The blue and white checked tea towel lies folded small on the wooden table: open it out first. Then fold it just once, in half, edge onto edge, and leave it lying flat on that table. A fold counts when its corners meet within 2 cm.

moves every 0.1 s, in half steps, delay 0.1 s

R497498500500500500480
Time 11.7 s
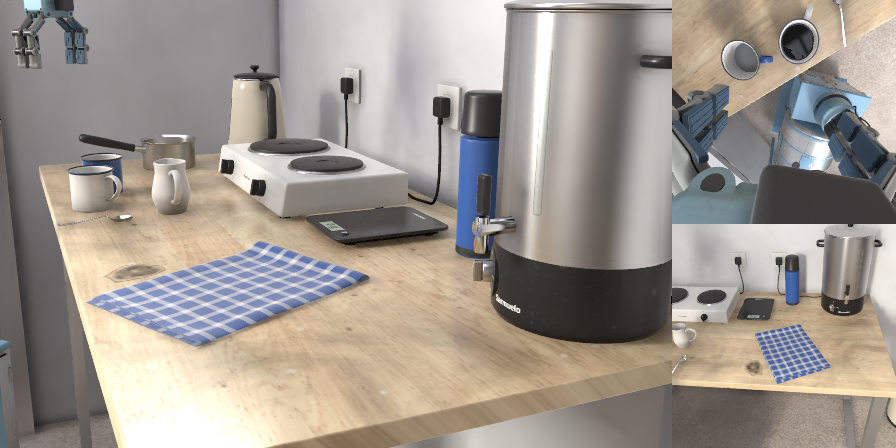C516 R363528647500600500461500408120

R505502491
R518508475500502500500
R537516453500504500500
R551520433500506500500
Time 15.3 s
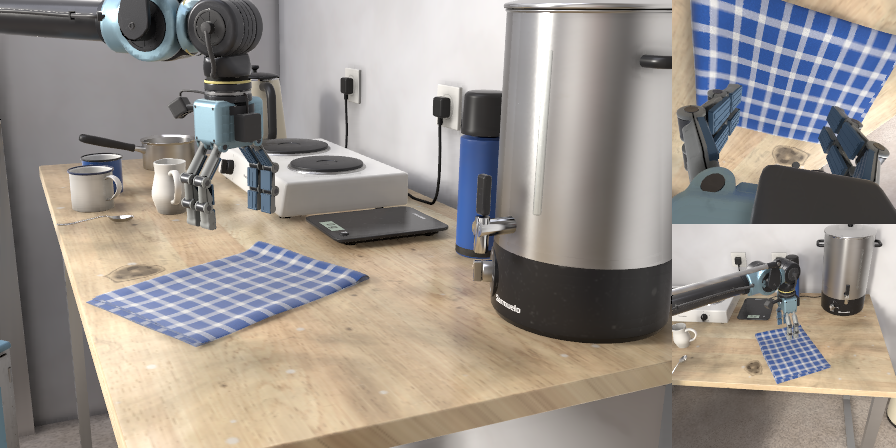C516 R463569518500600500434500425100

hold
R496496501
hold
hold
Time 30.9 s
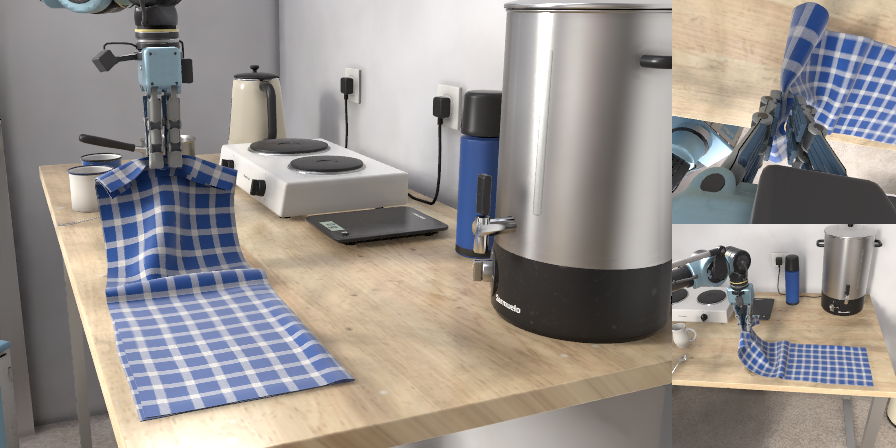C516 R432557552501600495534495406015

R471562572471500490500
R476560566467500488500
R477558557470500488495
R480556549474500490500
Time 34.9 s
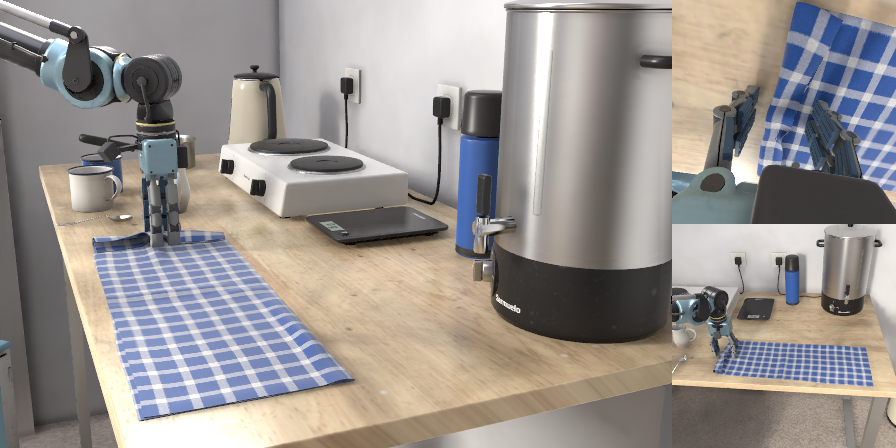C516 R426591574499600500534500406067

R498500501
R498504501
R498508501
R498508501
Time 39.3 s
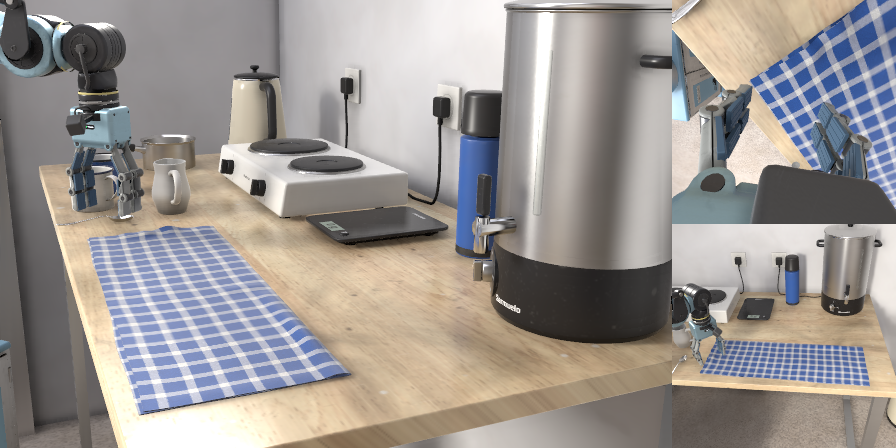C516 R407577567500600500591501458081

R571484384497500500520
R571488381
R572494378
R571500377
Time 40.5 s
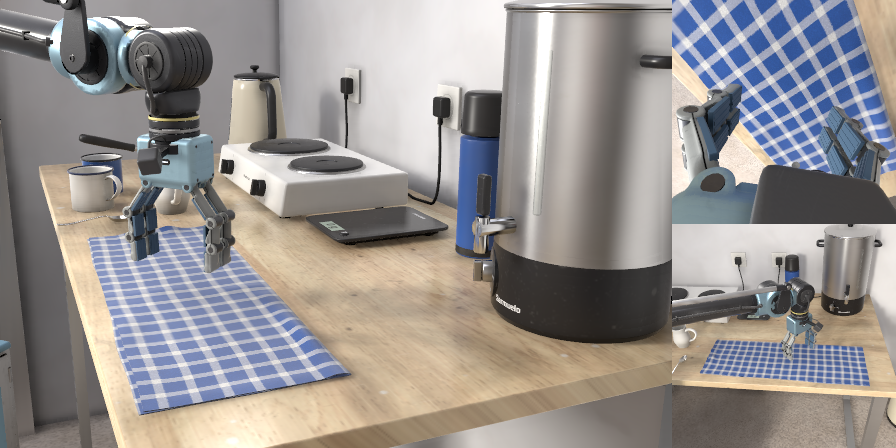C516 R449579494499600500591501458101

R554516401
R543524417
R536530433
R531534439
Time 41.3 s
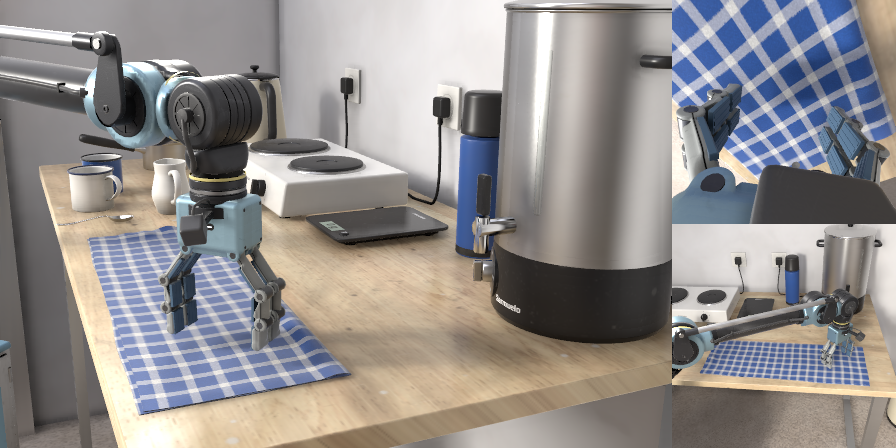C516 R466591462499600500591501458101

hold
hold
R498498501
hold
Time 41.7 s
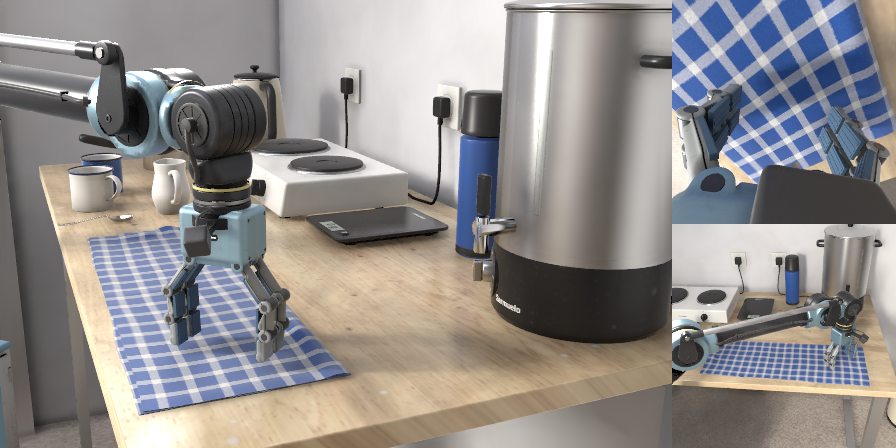C516 R466592461499600499591500458101

R498502501
R498506501
R498508501
R498508501
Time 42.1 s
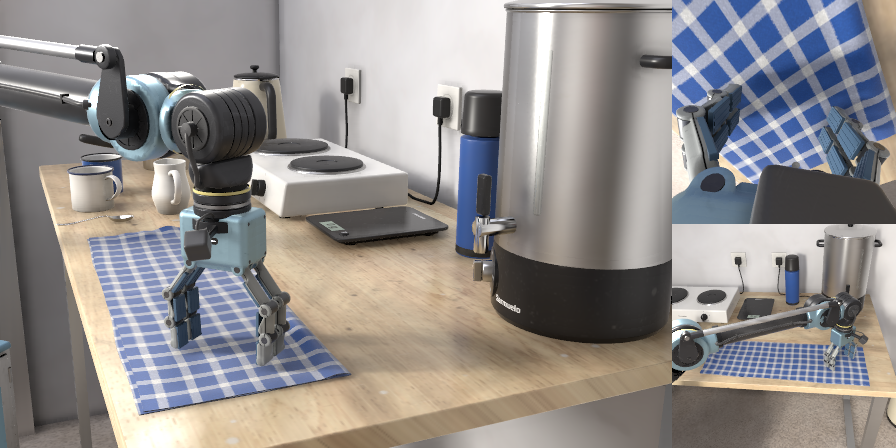C516 R466593461499600499591500458101

R498508501
R500510500
R498498501
hold
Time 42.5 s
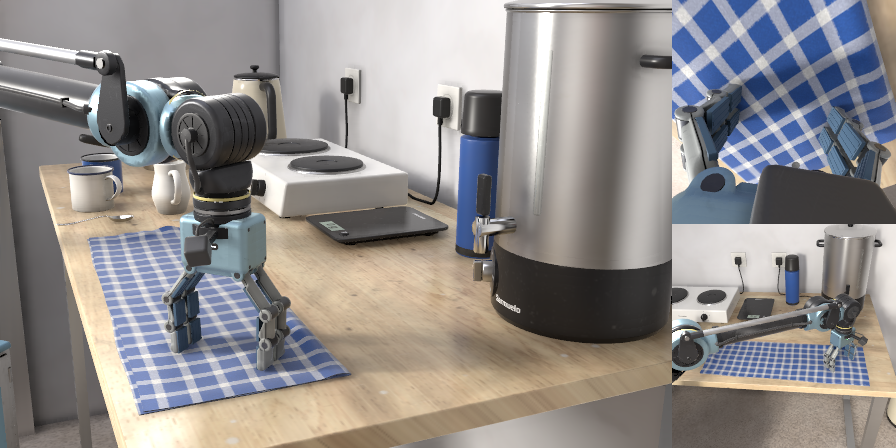C516 R466595461499600499591500458101

hold
hold
hold
hold
hold
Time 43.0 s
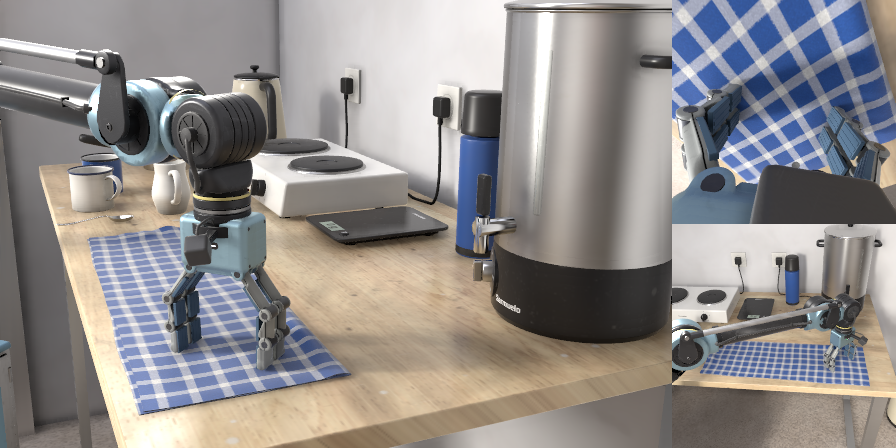C516 R466595461499600499591500458101

R499500498
R500500497
R504500486
R510500474
R512502464
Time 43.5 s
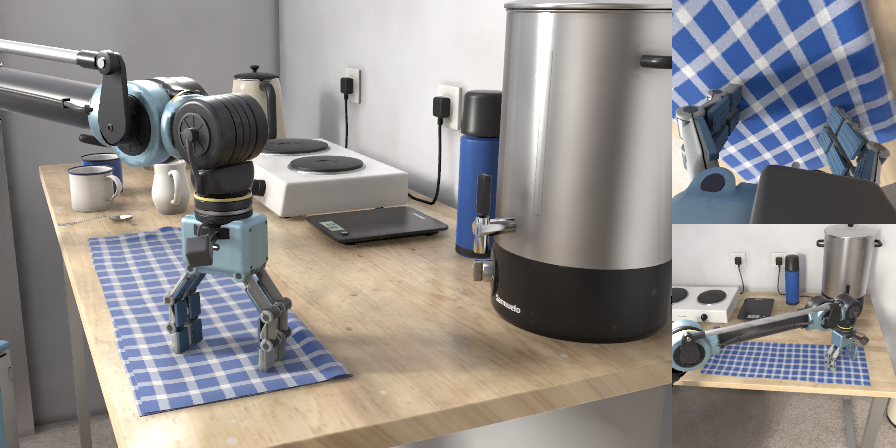C516 R468595459499600499591500458101

R514502463
R512502467
R508502475
R503502485
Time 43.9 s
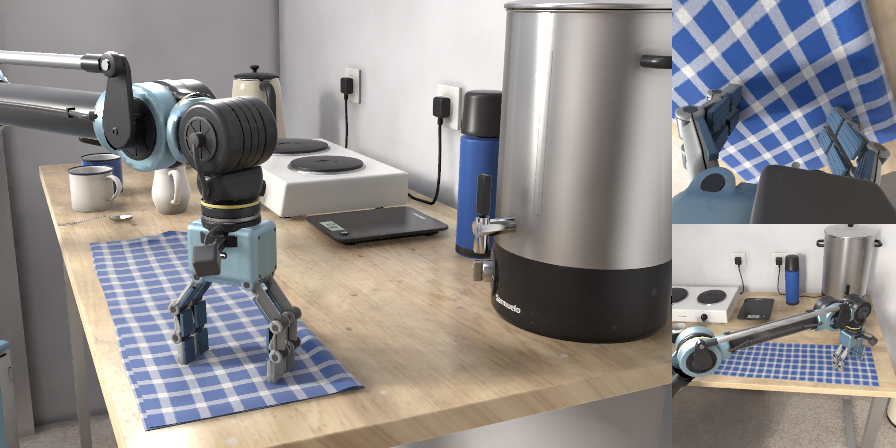C516 R470595452499600500591500458101

hold
hold
R499498498500500500503
R498480501
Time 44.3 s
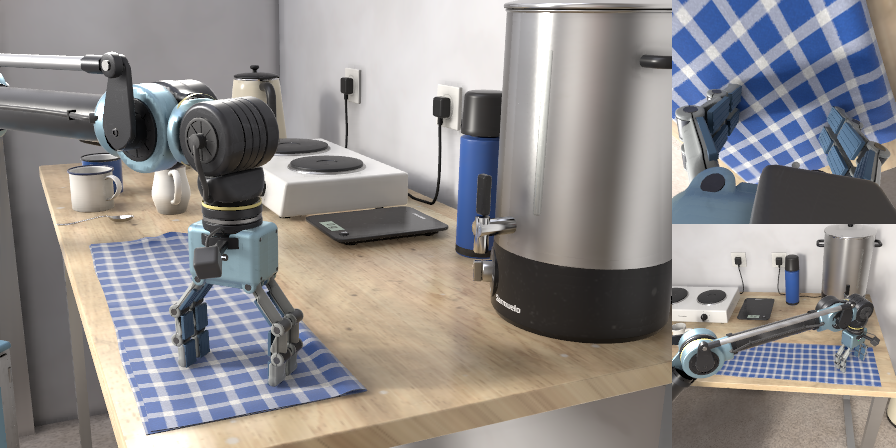C516 R470595451499600500591500458102

R495458507500500500490
R483444529499500498466
R466442553
R451440580502502499500
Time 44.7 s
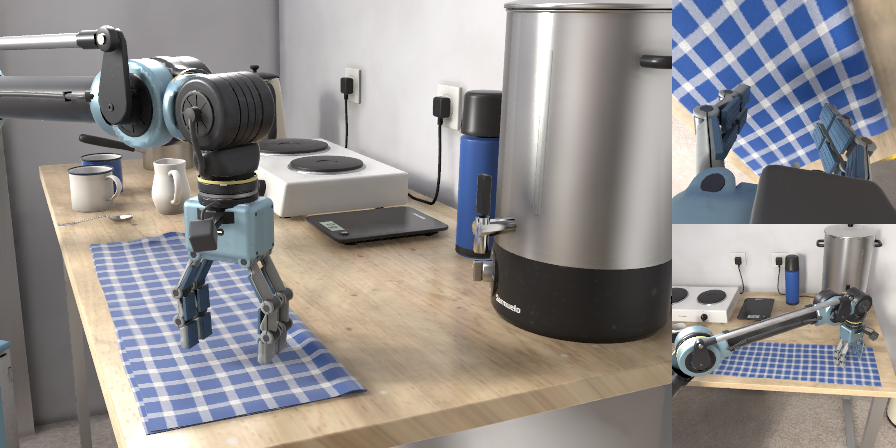C516 R468587455500600499591500458074

R444442596502502499477
R437452610
R430468617
R428484622
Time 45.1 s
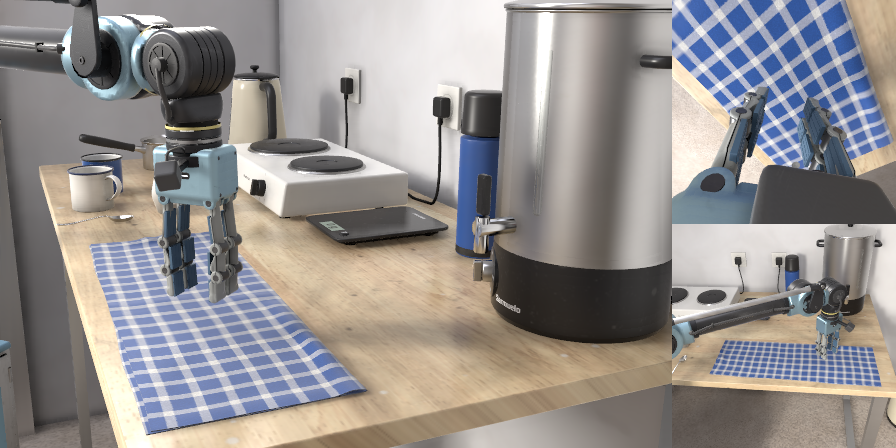C516 R455576479501600499591499457046

R429492623
R429496623
R429496623
R428496624
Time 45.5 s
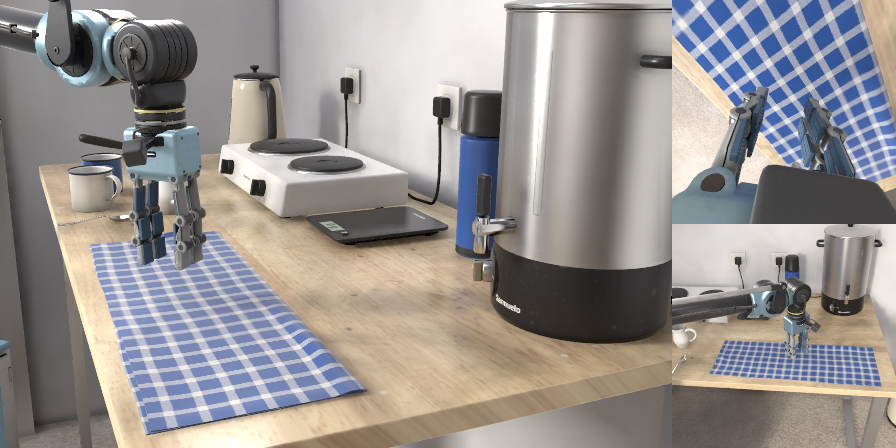C516 R440576504501600499591499458046

R429498623
R428496624
R429498623
R429498626
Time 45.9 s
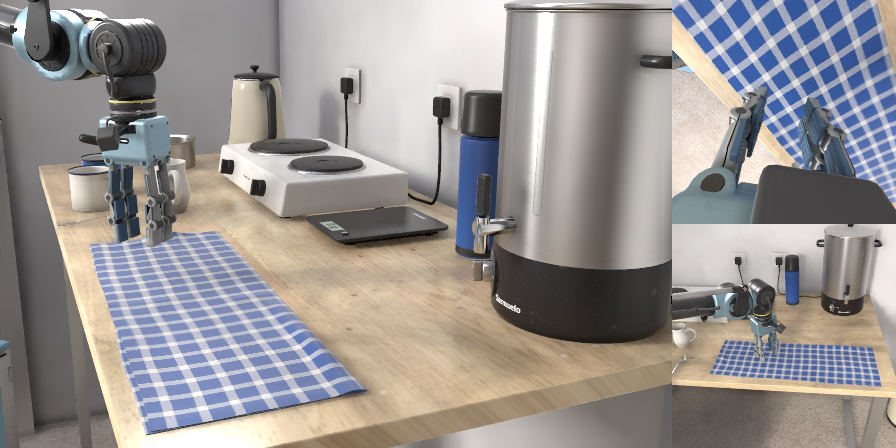C516 R426576530501600499591499458046

R431502625
R429506623
R431510622
R434512617
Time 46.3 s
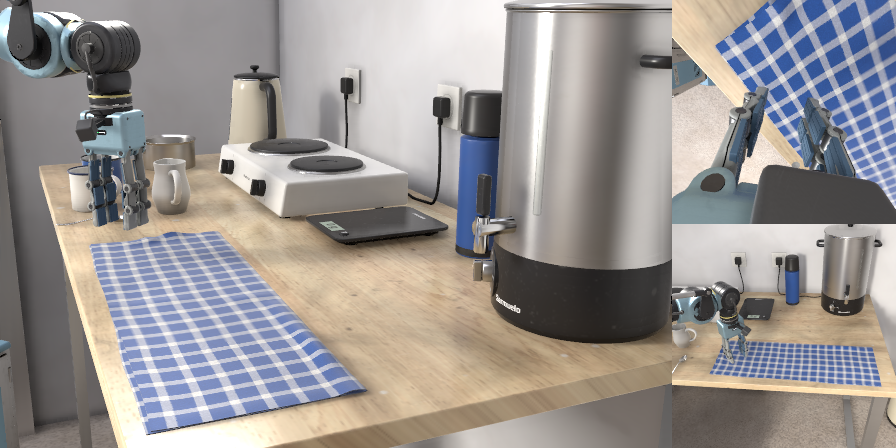C516 R413577552501600499591499457046

R441512606
R455508582
R467504557
R484502531
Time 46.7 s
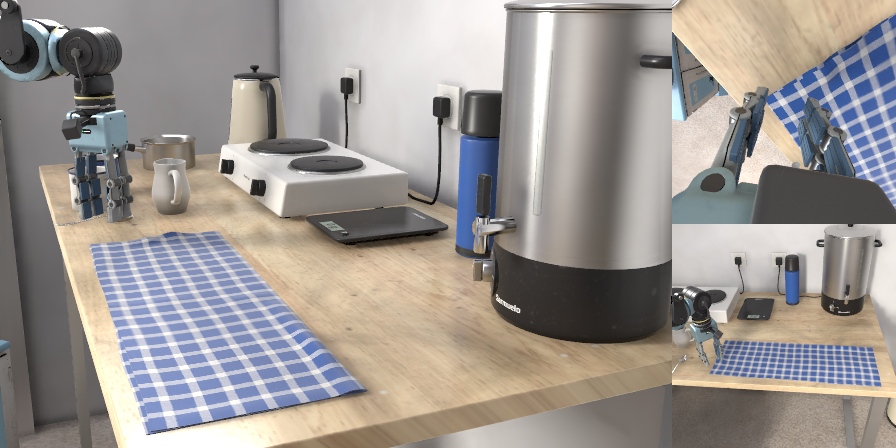C516 R403580572501600499591499458046

hold
R500498503
hold
R499498498501500502500
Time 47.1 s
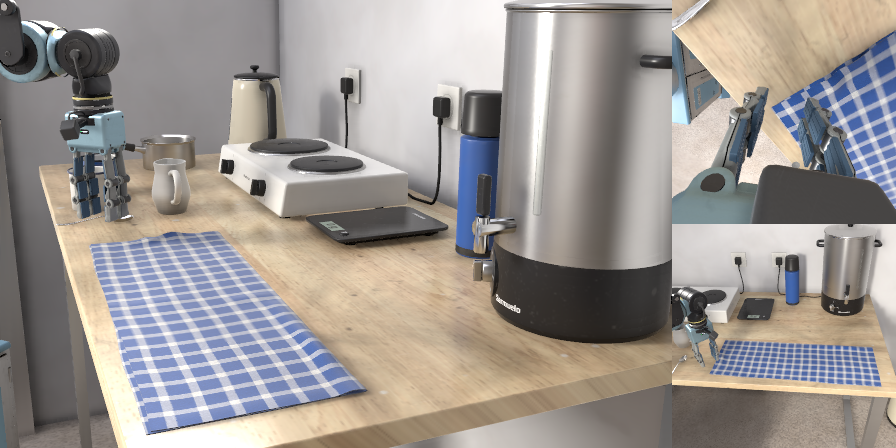C516 R401580574501600500591499458046

R496512485
R493530472503498503500
R493540472503498503500
R496542483
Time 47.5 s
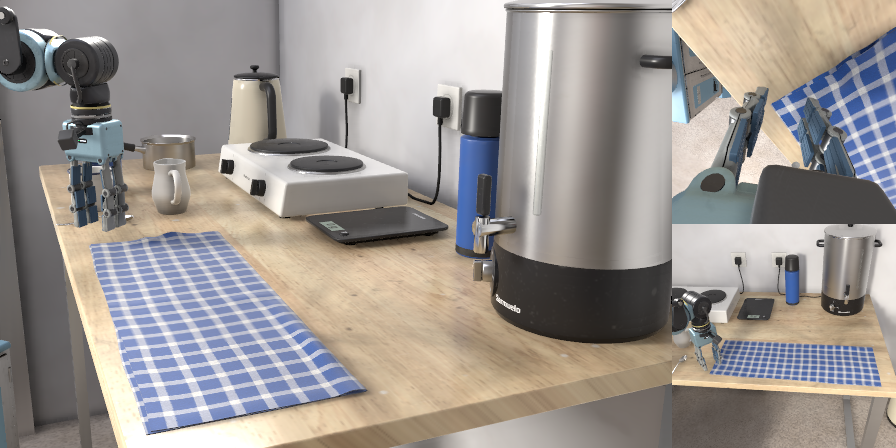C516 R401586570499600501591502458046

R498526494
R499508498
R497498500
hold
hold
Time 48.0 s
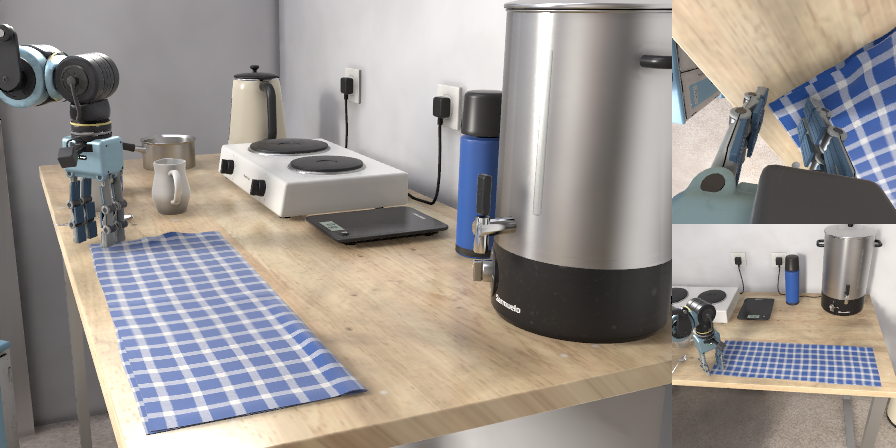C516 R401590569498600501591502458046

R498502501
R498506501498502501500
R497510500
R497510500
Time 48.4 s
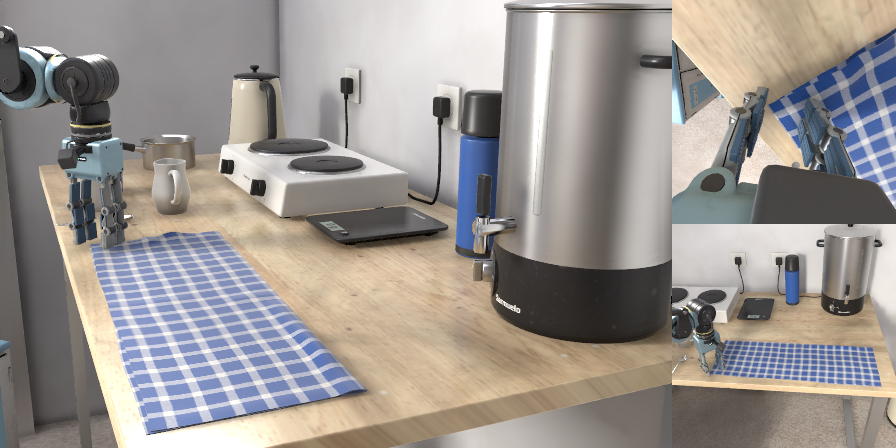C516 R401591569498600501591502458046

R498510501
R498498501
hold
hold
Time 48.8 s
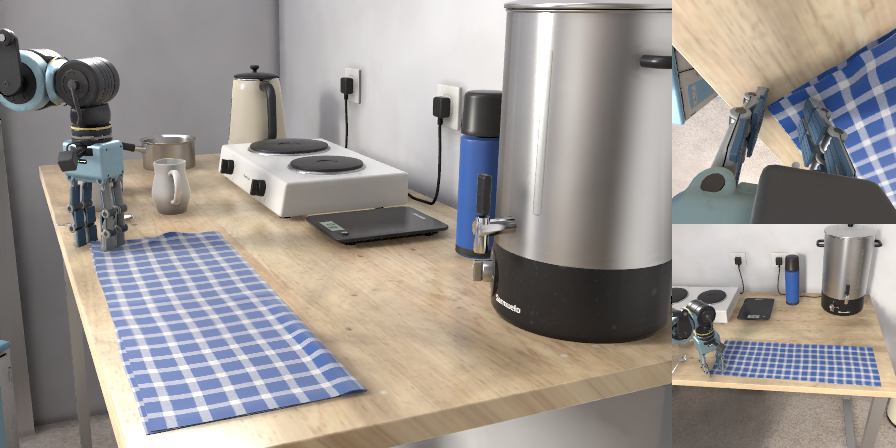C516 R400591569498600500591502458046

hold
hold
hold
R500498500500500500489
R503498497
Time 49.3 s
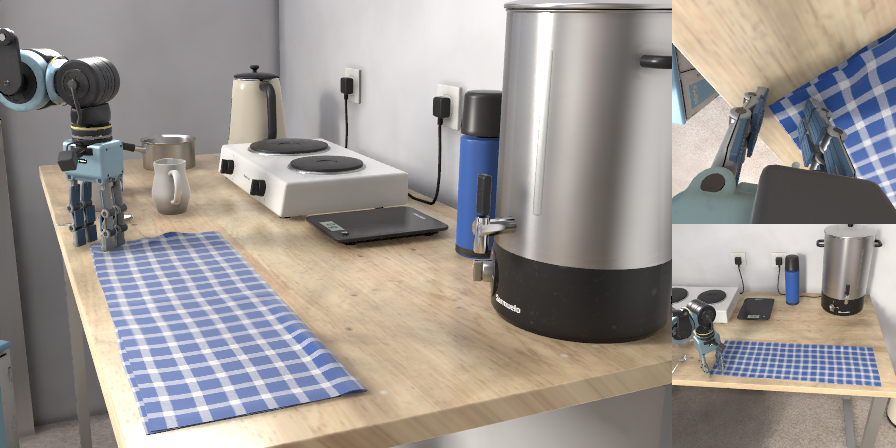C516 R400591569498600500591502458046

R505498496500500500477
R506498498
R507498499500500500490
R507500497
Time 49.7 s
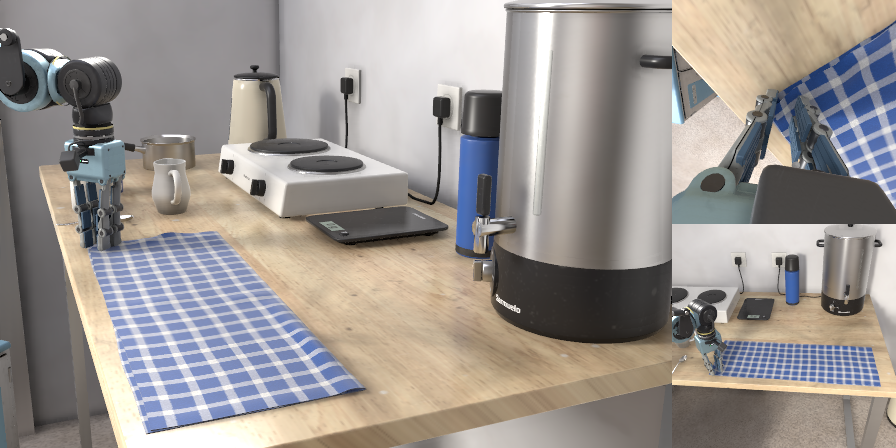C516 R402591568498600500591502458020

R507500497500500500493
R507498497500500500494
R506498498500500500495
R502500499
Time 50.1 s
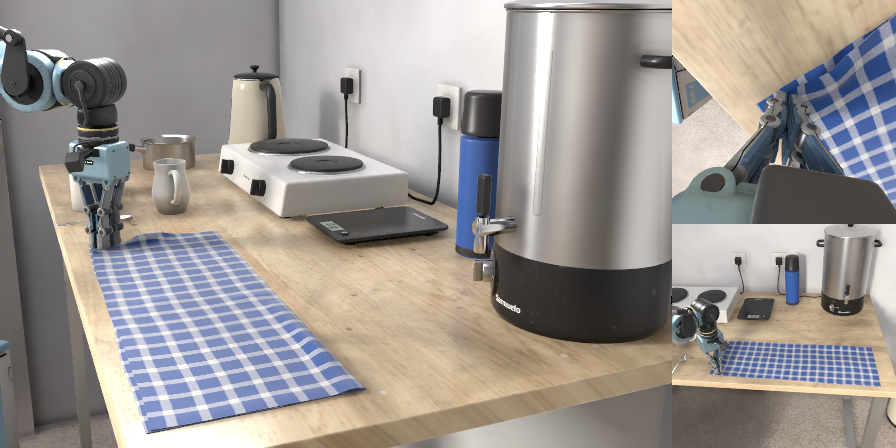C516 R404592567498600501591502458004

hold
R497498500
hold
hold
hold
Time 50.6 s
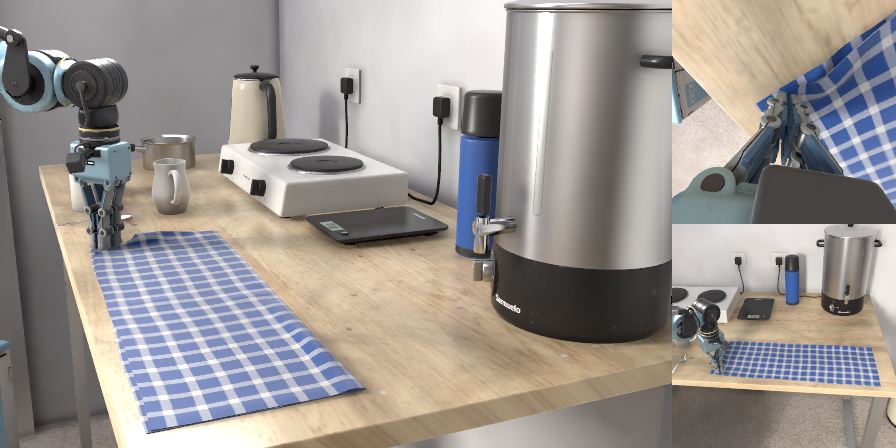C516 R404592567498600501591502458002

hold
hold
R510478502499498498500
R521456504500494497500
R525446506500494497500
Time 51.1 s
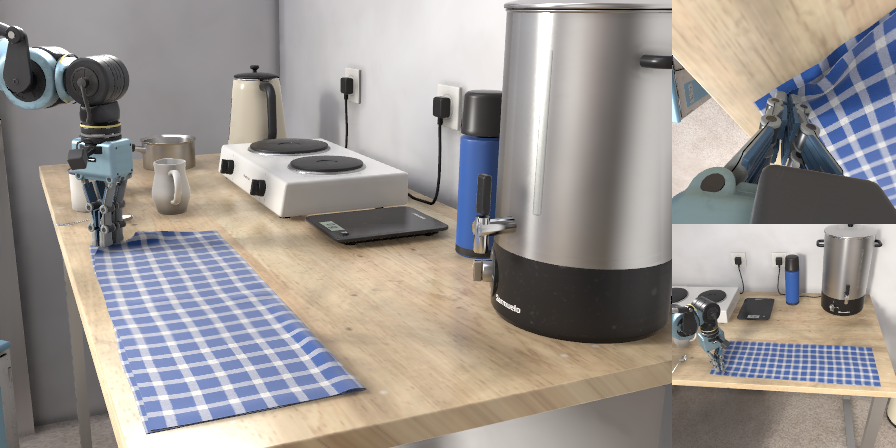C516 R406588567499600500591501459002

R522454505499496496500
R512472503
R504488502
hold
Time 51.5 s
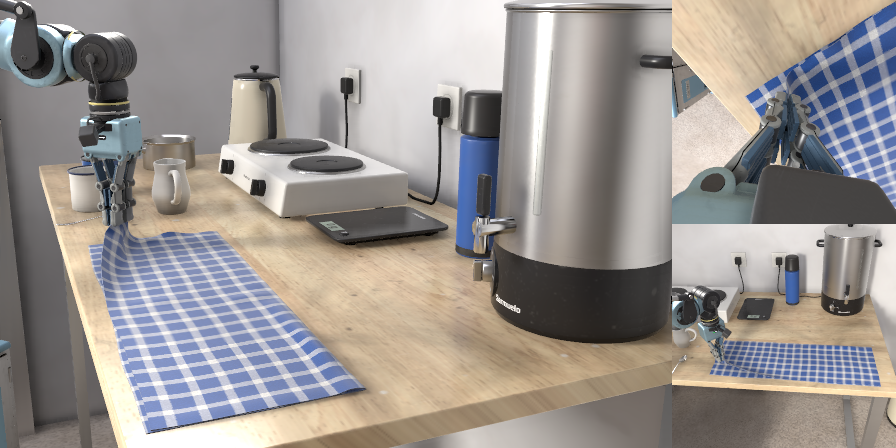C516 R409582568500600500592500461002

hold
R497498500500498500500
hold
R498498501
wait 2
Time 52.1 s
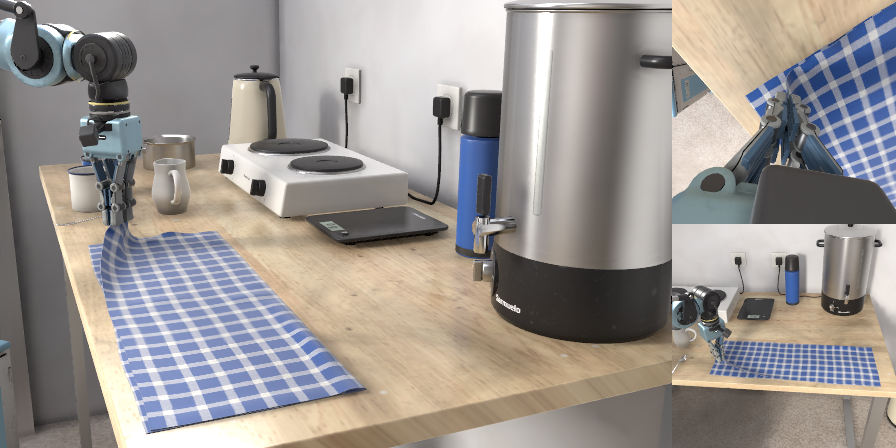C516 R410582568500600500592500462002

R508478507500490500500
R523456512500476500500
R541436519500462500500
R556426525500454500500
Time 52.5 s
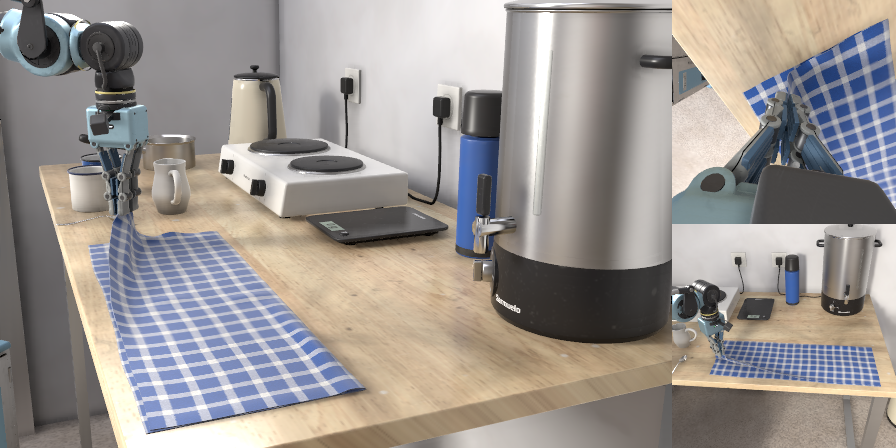C516 R413576569500600500596500472002

R572426535502452499500
R584436541502454499500
R593450543500456497500
R599460544500458497500
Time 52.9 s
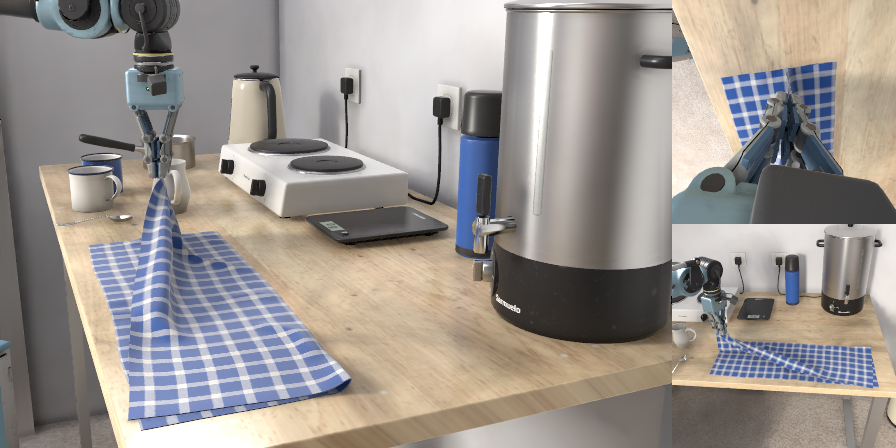C516 R429562576499600500600501505002

R602472544502458499500
R606482543502460499500
R606494543502460499500
R608504542500460497500
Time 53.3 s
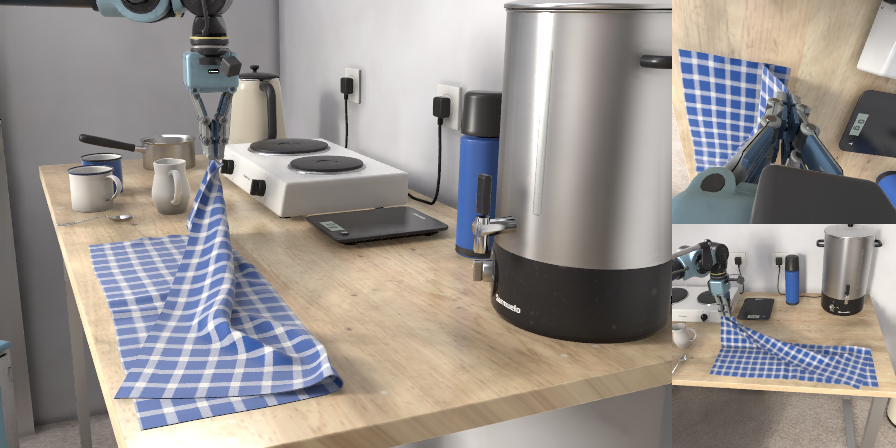C516 R453557586499600500593501537002

R607518540500460497500
R604526537500460497500
R602538534502458499500
R595550532502458499500
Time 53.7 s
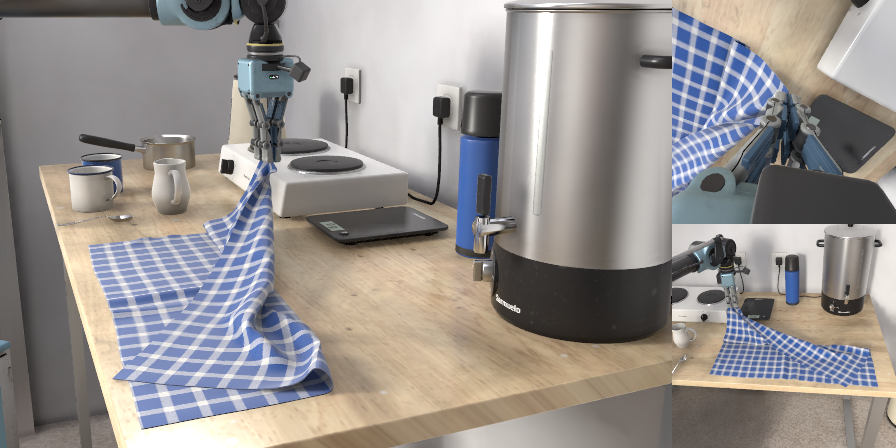C516 R475562593499600500578501563002

R581558527500460497500
R563556521500462497500
R549558517500464497500
R541560513500466500500
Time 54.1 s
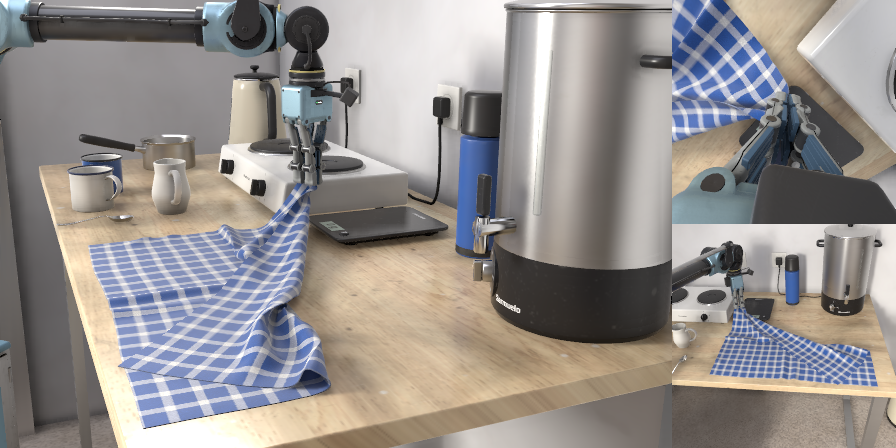C516 R489573598500600500560500580002

R529552510500472500500
R522540508500478500500
R509520505500486497500
hold
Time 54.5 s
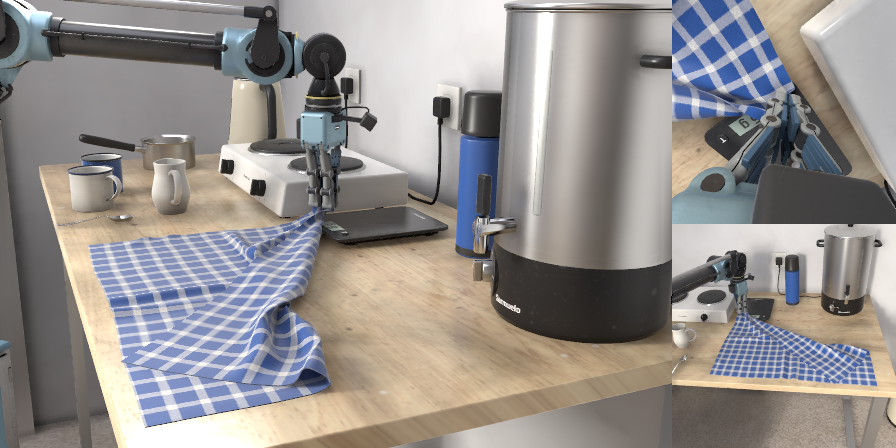C516 R495584600500600500543500590002

R498496501
hold
hold
hold
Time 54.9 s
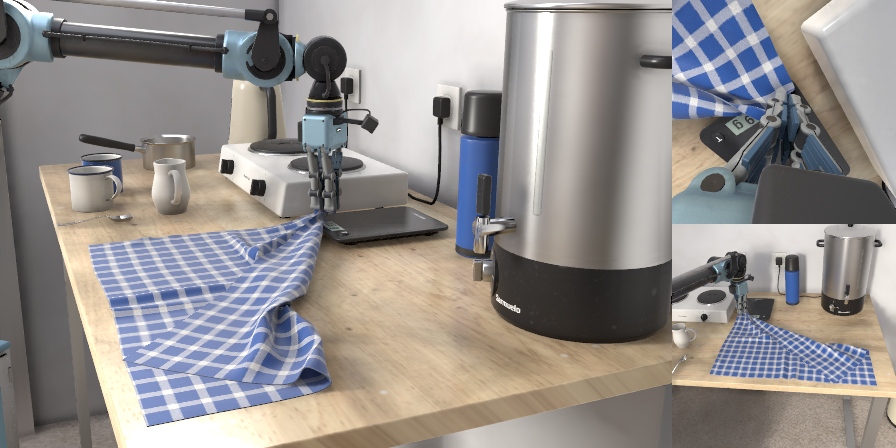C516 R496584600500600500543500590002

R497496500500500500522
R500496500
hold
R503498500498502501500
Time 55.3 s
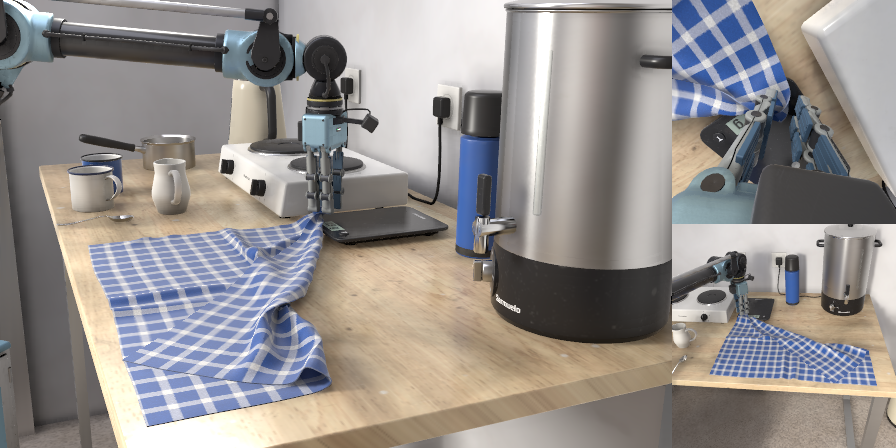C516 R496584599500600500543500590025

R508500509
R515500519
R520492522
R522482521
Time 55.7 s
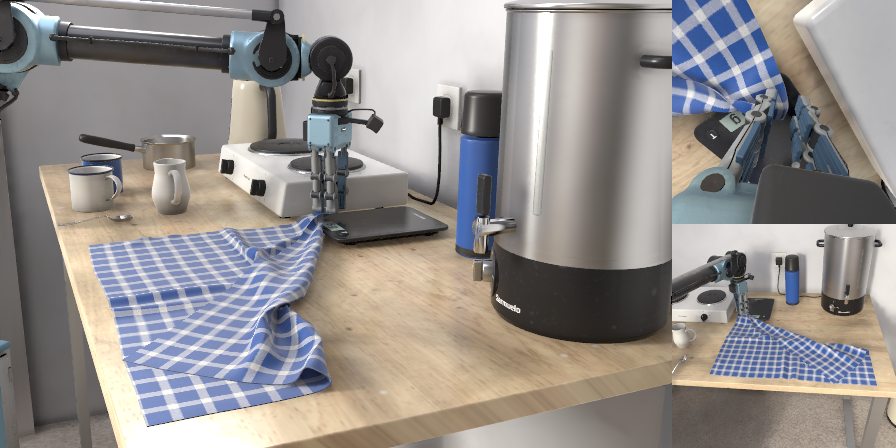C516 R499584602500600499544501590024

R516472513
R505466503
R502474499
hold
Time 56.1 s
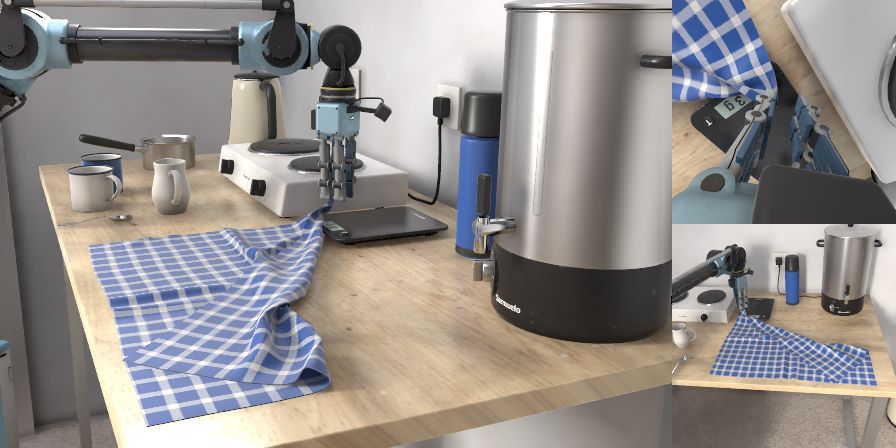C516 R501579604499600499544501590025

hold
R497498500
hold
hold
R492480486500502500522
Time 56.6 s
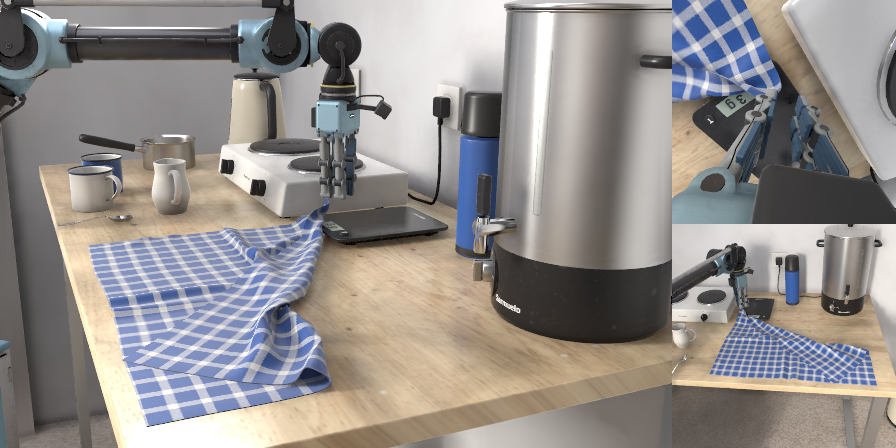C516 R501579603500600500544501590025

R484462467502506499500
R474446442502510499500
R467446421500514500500
R456462397500516500500
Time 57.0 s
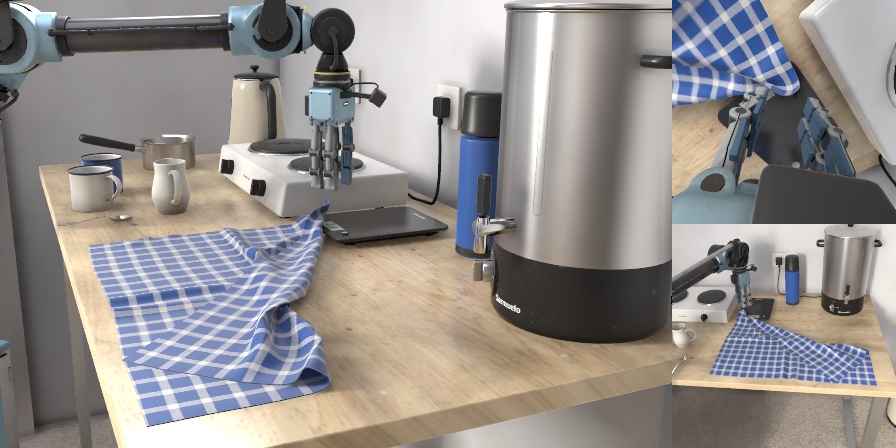C516 R497569592500600500550500587047

R449486385500518500500
R445498380500518500500
R445502380500518500500
R444502379498518501500
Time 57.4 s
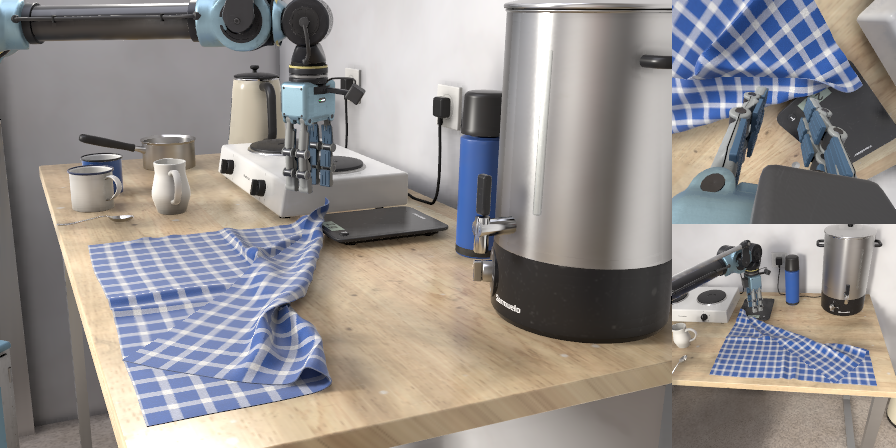C516 R486568568500600501561499580047

R444502379498518501500
R445502380498518501500
R445502380498518501500
R445502380498516501500
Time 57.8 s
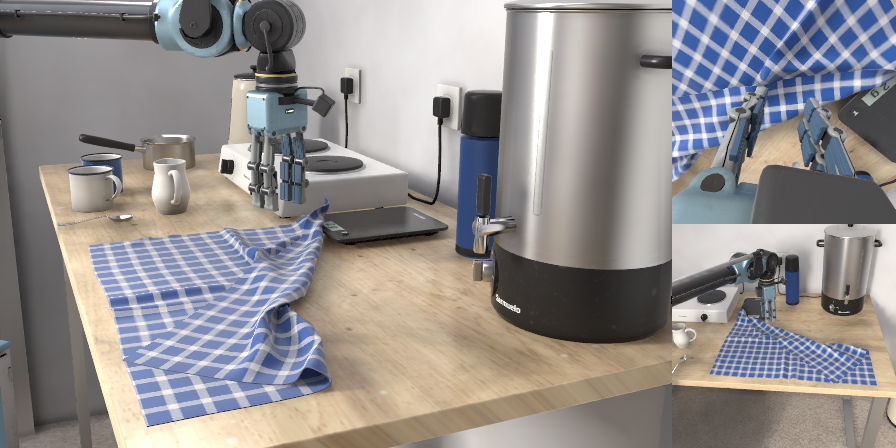C516 R475569542500600501571499571047

R444502379498516501500
R445502377497518500500
R447502379497518500500
R445502380498518501500
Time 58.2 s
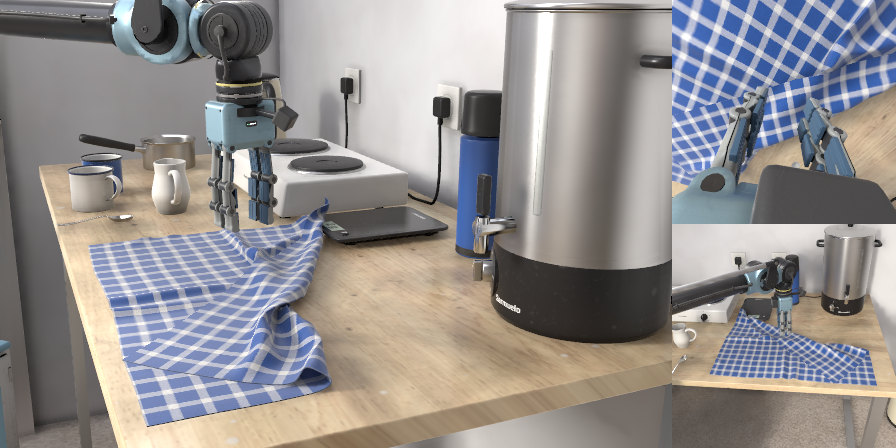C516 R465570520500600501578499563047

R445504380498518501500
R445508380498518501500
R445512380498518501500
R445518380498518501500
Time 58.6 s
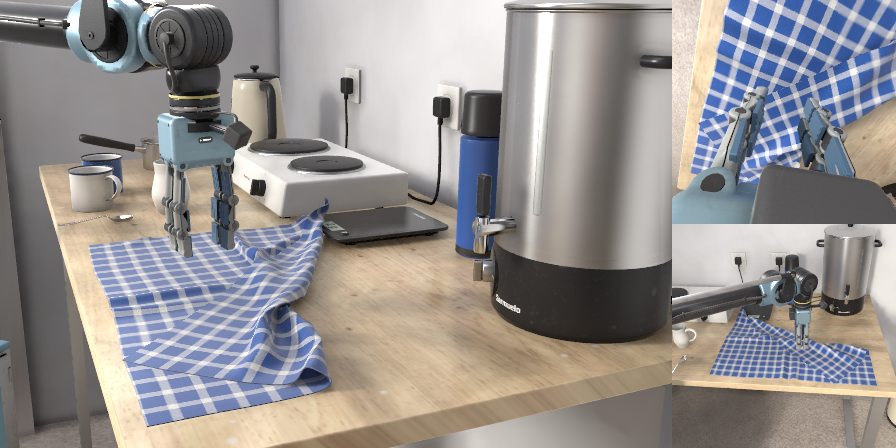C516 R453572495500600501585499552047

R445522383498518501500
R448526390497516500500
R452524402497514500500
R464520426498512501500
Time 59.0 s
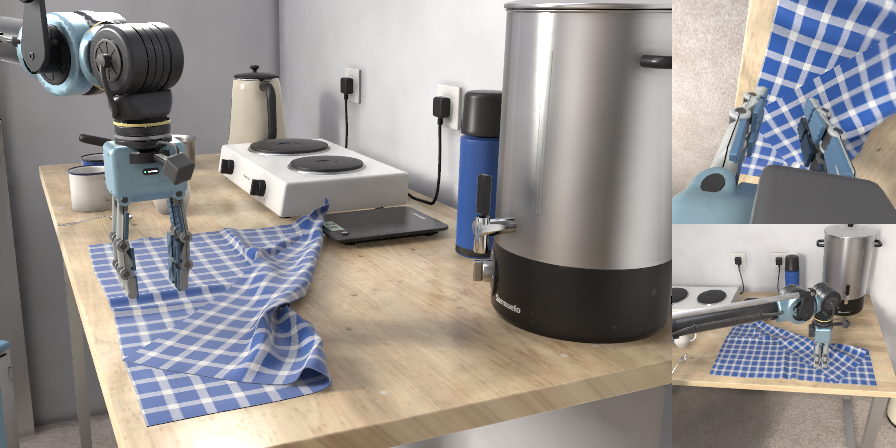C516 R442577471500600501591499541047

R476514450498508501500
R487506474498504501500
hold
hold
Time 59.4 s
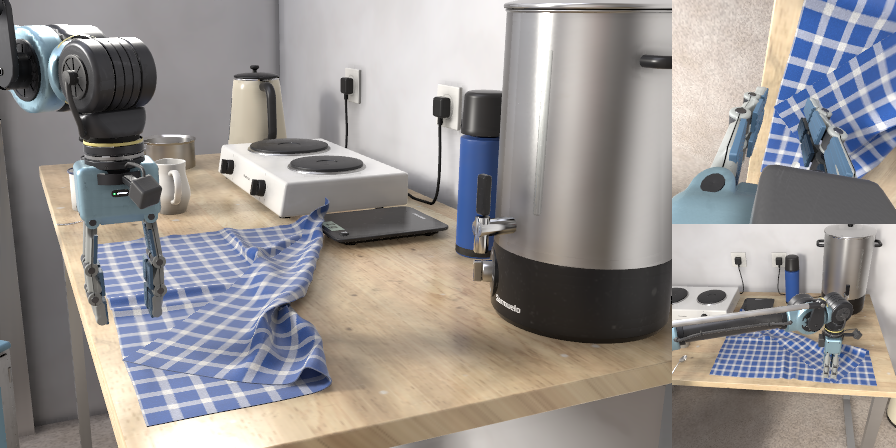C516 R438580462500600501593500536047

hold
R505506493
R512518486498500501500
R518530481497502503500
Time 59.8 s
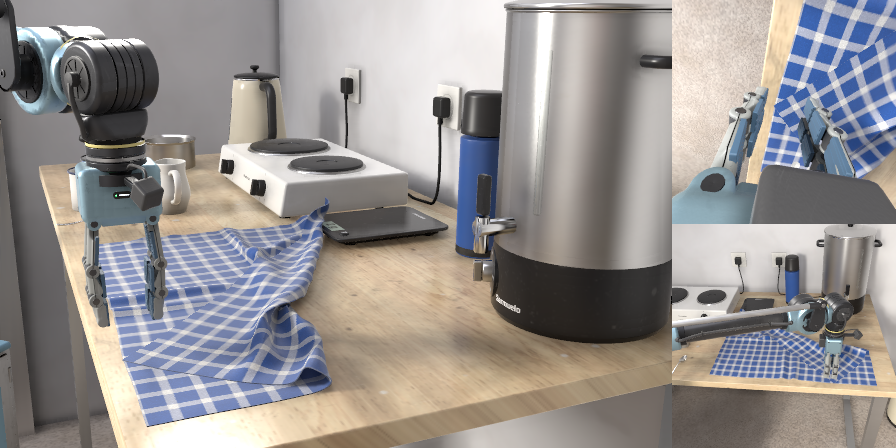C516 R439581461499600500593500537047

R519534482
R511534488
R502528496
hold
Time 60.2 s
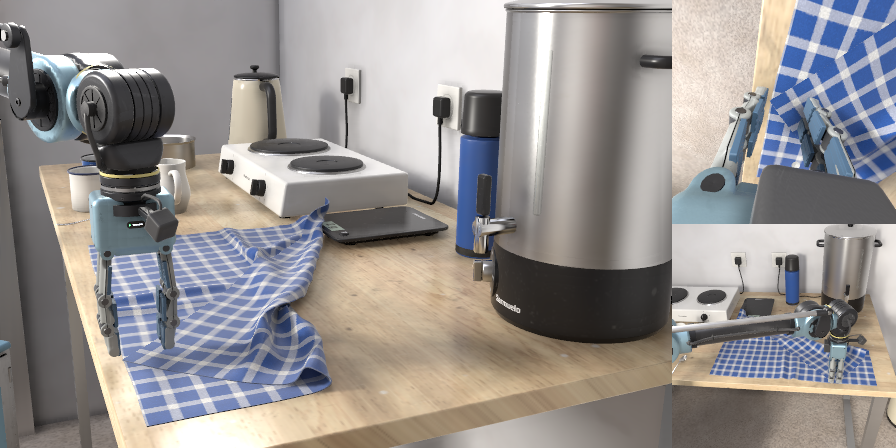C516 R442588458498600499593502536047

R500502500
hold
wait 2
R496502501
R496506501
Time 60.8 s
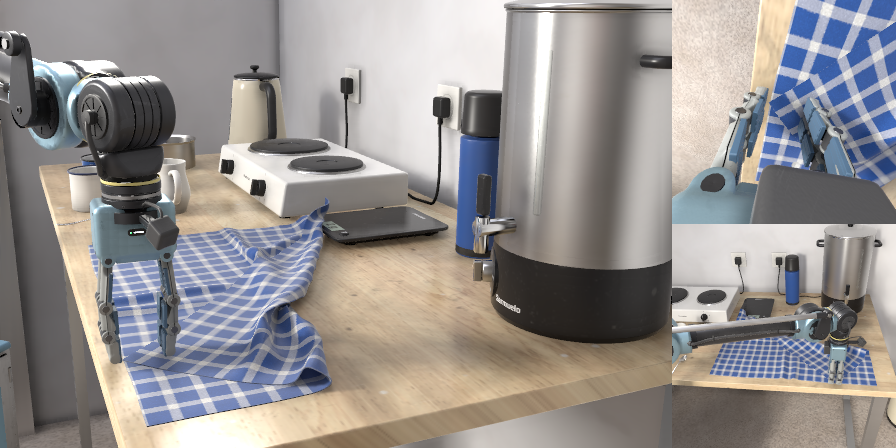C516 R442590458498600499593502536047

R497510500
R498510501
R498508501
R498498501
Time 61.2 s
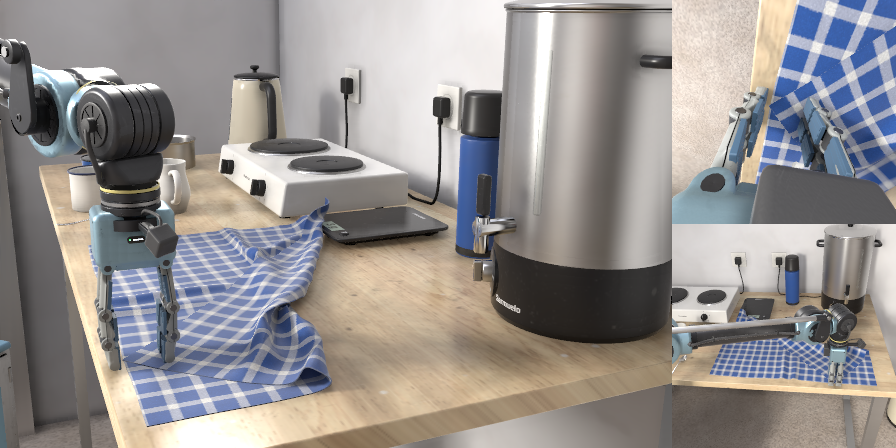C516 R442592458499600499593502536047

hold
hold
hold
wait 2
R500498500500498500488
